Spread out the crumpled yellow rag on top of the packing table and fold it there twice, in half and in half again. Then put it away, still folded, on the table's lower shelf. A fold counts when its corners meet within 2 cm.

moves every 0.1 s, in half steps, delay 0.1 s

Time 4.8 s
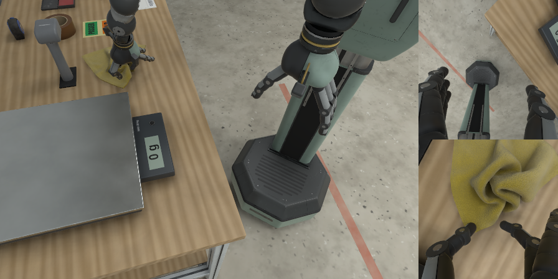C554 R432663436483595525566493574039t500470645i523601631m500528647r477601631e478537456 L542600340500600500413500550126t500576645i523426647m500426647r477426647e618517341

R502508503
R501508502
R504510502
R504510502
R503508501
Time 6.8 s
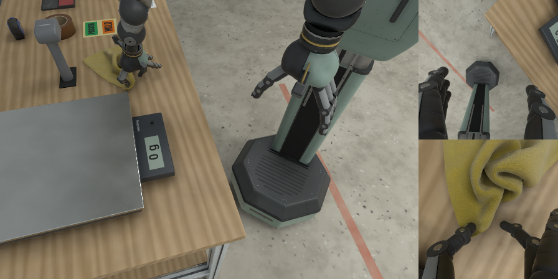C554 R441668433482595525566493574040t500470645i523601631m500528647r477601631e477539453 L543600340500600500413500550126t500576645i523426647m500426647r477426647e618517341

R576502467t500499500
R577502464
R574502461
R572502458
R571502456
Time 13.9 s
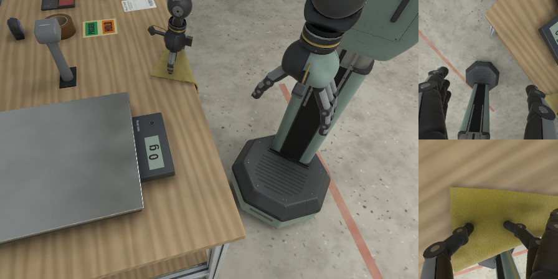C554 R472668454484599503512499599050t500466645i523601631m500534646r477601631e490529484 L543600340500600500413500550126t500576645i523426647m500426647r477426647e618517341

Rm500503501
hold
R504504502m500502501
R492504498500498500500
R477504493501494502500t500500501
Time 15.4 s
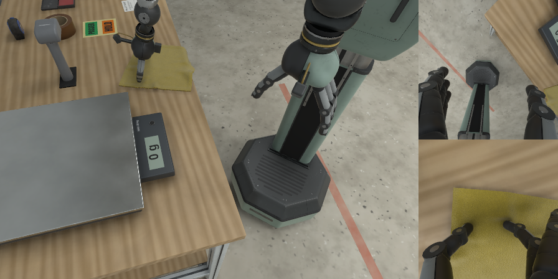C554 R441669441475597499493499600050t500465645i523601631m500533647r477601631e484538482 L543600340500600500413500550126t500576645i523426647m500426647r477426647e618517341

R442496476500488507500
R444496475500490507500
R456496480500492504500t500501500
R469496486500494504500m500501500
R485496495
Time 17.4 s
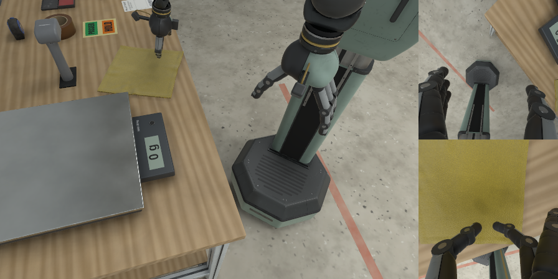C554 R463657460488599502506498600021t500479644i523599632m500518646r477601631e498522489 L542600340500600500413500550126t500576645i523426647m500426647r477426647e618517341

R561518541501510490500i500503498r500501499
R538534526500506493500t500499500i500502498
R519538512i500504496
R506532503
R503518501i500502498
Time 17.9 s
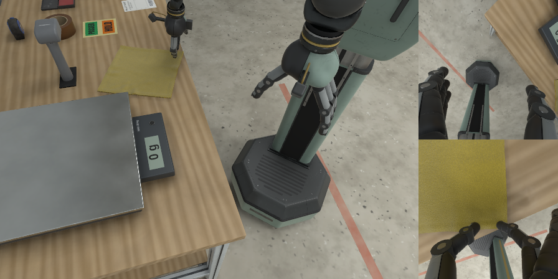C554 R474664467495600503513497599027t500477645i523601630m500522647r477603629e499523492 L542600340500600500413500550126t500576645i523426647m500426647r477426647e618517341

hold
hold
hold
R503498501
R505502501500502500500
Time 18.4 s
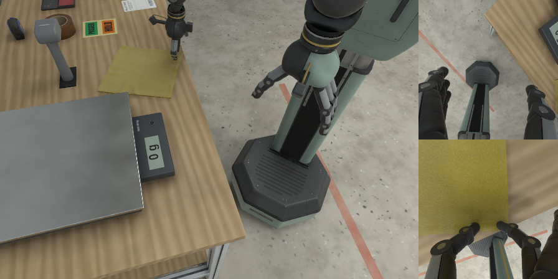C554 R475666467495600504512497599027t500477645i523602629m500522647r477603629e498525492 L543600340500600500413500550126t500576645i523426647m500426647r477426647e618517341

R509504504
R512504505503502501500
R512504505
R511506503500502500500
R508508502
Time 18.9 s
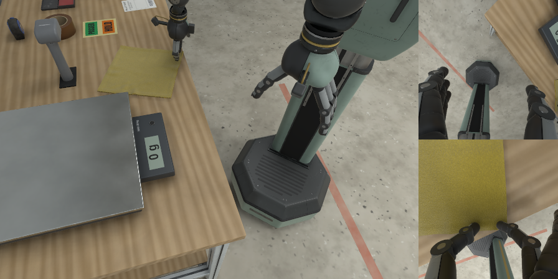C554 R476667468495600505514496599027t500477645i523602629m500522647r477603629e497526492 L543600340500600500413500550126t500576645i523426647m500426647r477426647e618517341

R503508501
R503510501
R503498501
hold
Rt500499501
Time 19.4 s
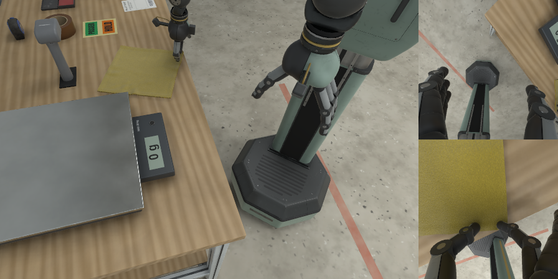C554 R477668468495600504515496599027t500477644i523602629m500522647r477603629e496527493 L543600340500600500413500550126t500576645i523426647m500426647r477426647e618517341

Rt500499501
hold
Rt500498501
Rt500500501m500499500
Rt500504500m500495500
R503502501t500505500
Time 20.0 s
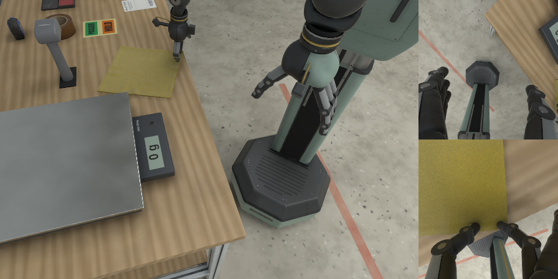C554 R477668468495600504515496599027t500477645i523602629m500522647r477603629e496527493 L543600340500600500413500550126t500576645i523426647m500426647r477426647e618517341

Rt500506500m500495500
R502502503t500506500m500494500
Rt500505500m500494500
Rt500505500m500494500
R504504502t500505500m500494500
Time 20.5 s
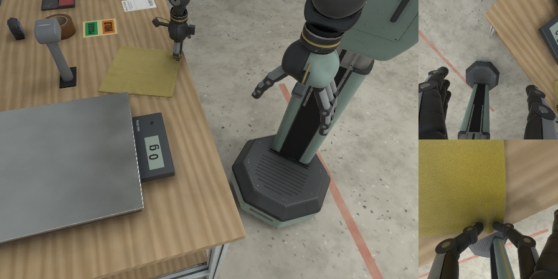C554 R477668468495600504515497599011t500484645i523602629m500513647r477603629e496527493 L543600340500600500413500550126t500576645i523426647m500426647r477426647e618517341

Rt500505500m500494500
Rt500505500m500494500
Rt500505500m500494500
Rt500505500m500493499
Rt500502499m500495498
Rt500508497i500497503m500487494r500497503
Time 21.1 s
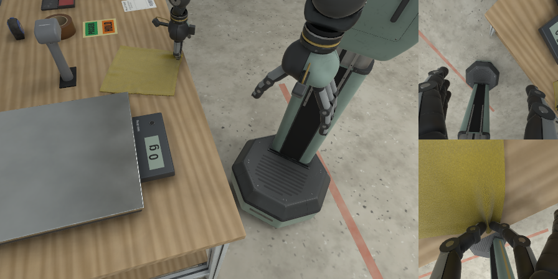C554 R477668468495600504515496599003t500488646i523602629m500509648r477603629e496527493 L543600340500600500413500550126t500576645i523426647m500426647r477426647e618517341

R503504501t500513494i500494505m500479490r500494505
R504502502t500514494m500477489r500494505
R504502502t500514494i500494505m500478489r500494505
Ri500494505r500494505
Ri500493505r500494505
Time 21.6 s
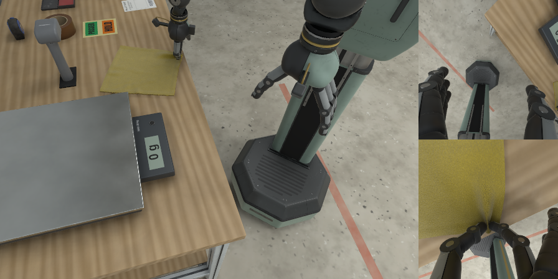C554 R477668468495600504515496599001t500489645i523596634m500508647r477596634e496527493 L543600340500600500413500550126t500576645i523426647m500426647r477426647e618517341

Ri500493505r500493505
Ri500493504
R503498501i500493504
R500486493498500501500i500493504r500498501
R499472482496500500500i500493504r500497501
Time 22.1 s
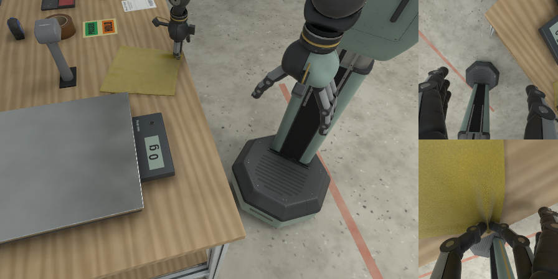C554 R477668468495600504515496599001t500489645i523586641m500508647r477589640e496527493 L542600340500600500413500550126t500576645i523426647m500426647r477426647e618517341

R497454463496500500500i500494503r500497502
R494442443496500498500r500496502
R490446427r500495503
R487458419498500497500i500498501r500498501
R487478415499500494500r500498501
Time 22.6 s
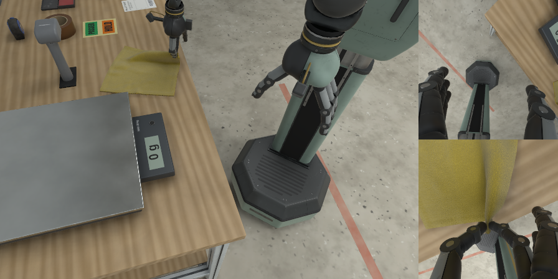C554 R474656454496600501515499599001t500489645i523579645m500508647r477583643e500521491 L543600340500600500413500550126t500576645i523426647m500426647r477426647e618517341

R486494413499500494500
R488506428498500497500i500499500r500498501
R492510447
R499506470499500498500
Rr500499500
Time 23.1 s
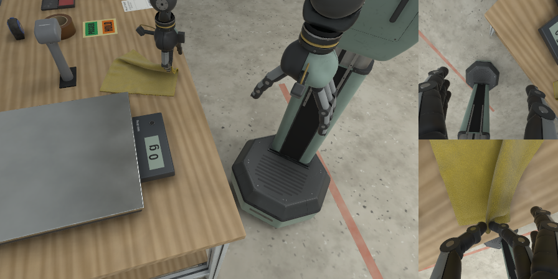C554 R471656435500600501515499599001t500489645i523577645m500508647r477582644e490528484 L542600340500600500413500550126t500576645i523426647m500426647r477426647e618517341

R504498500498500501500
Rr500499500
Rr500497501
hold
R504504495
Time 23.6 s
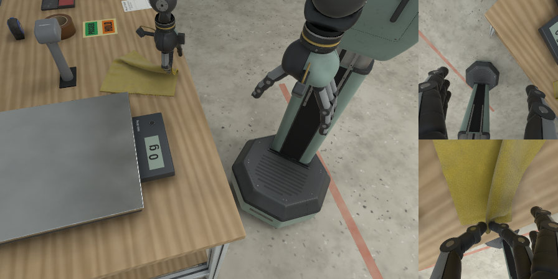C554 R471656435500600500515500599001t500489645i523578645m500508647r477579644e490529484 L543600340500600500413500550126t500576645i523426647m500426647r477426647e618517341

R507512489
R508522479
R508530474
R505528476
R503522485
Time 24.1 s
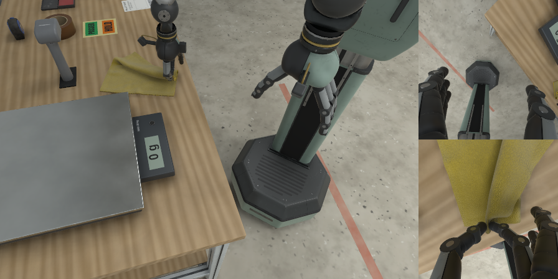C554 R472662429500600500515500599001t500489645i523578645m500508647r477578645e484536480 L542600340500600500413500550126t500576645i523426647m500426647r477426647e618517341

R504512491
hold
hold
hold
hold
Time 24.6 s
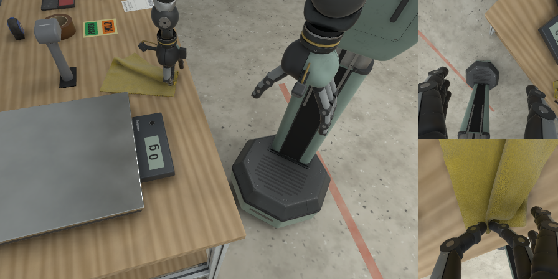C554 R472664428500600500515500599001t500489645i523578645m500508647r477578645e483538480 L543600340500600500413500550126t500576645i523426647m500426647r477426647e618517341

Rt500512494i500502499m500481490r500501499
Rt500503497i500511495m500493495r500510495
R503496501t500492499i500521488m500508498r500519489
Rt500488500i500518489m500514500r500523485
Rt500487500i500515488m500515500r500515489
Rt500491501i500506495m500511501r500509493
Rt500496500i500507494m500504500
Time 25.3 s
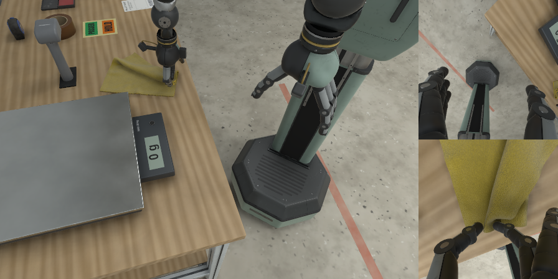C554 R472664428500600500515500599020t500480645i523597634m500518646r477599632e483538480 L543600340500600500413500550126t500576645i523426647m500426647r477426647e618517341

Ri500505495
hold
hold
R501488502
R502468503
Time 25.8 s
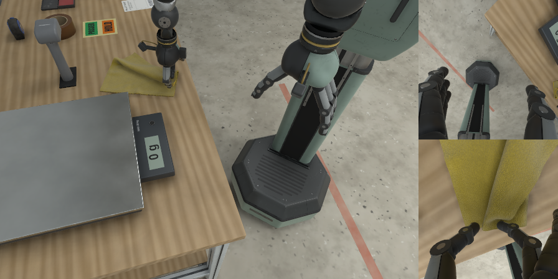C554 R472664428500600500515500599028t500476645i523602629m500522646r477603629e483538480 L542600340500600500413500550126t500576645i523426647m500426647r477426647e618517341

R491456512502506503500
R473458532508518509500
R451468552511528515500e518468499
R438482564512534516500e512480497
R430492571511538519500e504492495
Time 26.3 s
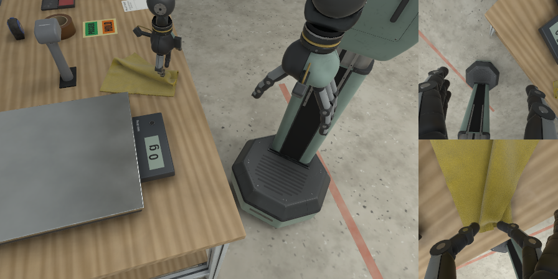C554 R465655434494600505527497596028t500476645i523602629m500522646r477603629e488530481 L543600340500600500413500550126t500576645i523426647m500426647r477426647e618517341

R429494572512540521500
R429492572514540520500
R429494572515540521500
R434496569514538520500
R440502563513536518500
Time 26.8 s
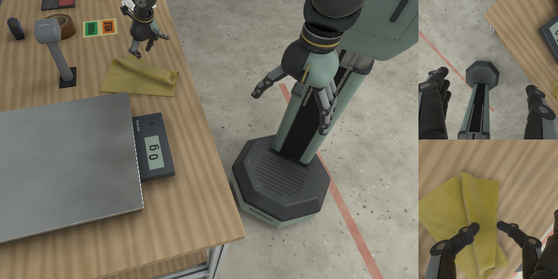C554 R445654454481596522561494579028t500476645i523602629m500522646r477603629e488529480 L542600340500600500413500550126t500576645i523426647m500426647r477426647e618517341

R450514553509528516500
R469532534506518510500
R485540518504510507500
R497538506
R503526501
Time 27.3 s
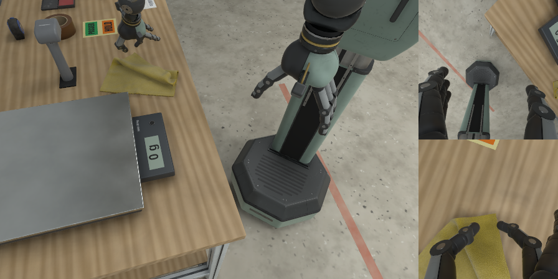C554 R433660466477591533578496563028t500476645i523602629m500522646r477603629e482537478 L542600340500600500413500550126t500576645i523426647m500426647r477426647e618517341

hold
hold
hold
hold
R500498496500494500500
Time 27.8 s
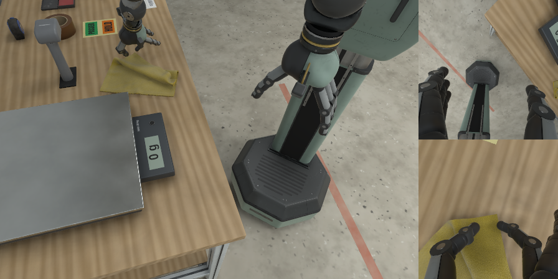C554 R433664466477591534578497563028t500476645i523602629m500522646r477603629e481540478 L543600340500600500413500550126t500576645i523426647m500426647r477426647e618517341

R495498491500486500500
R494498490500484500500
R494496490498486501500
R496496493
R501498497500498500500
